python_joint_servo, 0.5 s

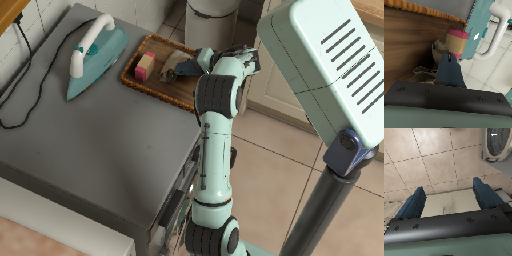R joints -38 5 -4 87 -21 92 32, 295 -105 266, 0 0 -100, 0 100 0, 94. L joints -2 26 -11 95 -78 71 37, 386 459 83, -4 82 -57, -3 57 82, 3. Torso joints 279. Camera -514 88 1354, 49 17 -85, 41 -91 5
right.servo_j([-0.655, 0.081, -0.078, 1.526, -0.367, 1.598, 0.553])
right.gripper.move(0.094)
left.servo_j([-0.031, 0.448, -0.197, 1.659, -1.363, 1.240, 0.642])
left.gripper.move(0.003)
torso.move(0.279)

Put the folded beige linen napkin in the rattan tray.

left.servo_j([-0.045, 0.453, -0.196, 1.772, -1.378, 1.217, 0.755])
left.gripper.move(0.000)
